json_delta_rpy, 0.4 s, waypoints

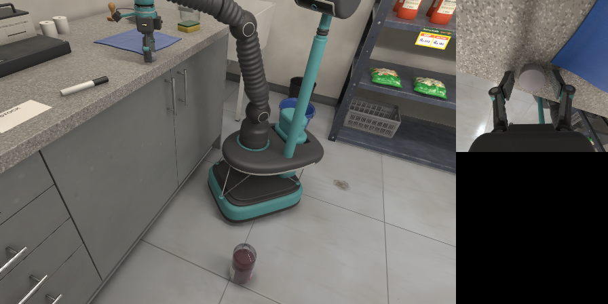R 547 12 927, 0 0 -100, -32 -95 0, 63. Camera 670 983 1284, -33 -70 -63, -92 37 7

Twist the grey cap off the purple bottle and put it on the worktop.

{"arm": {"position": {"x": -0.3, "y": -1.0, "z": 8.6}}}
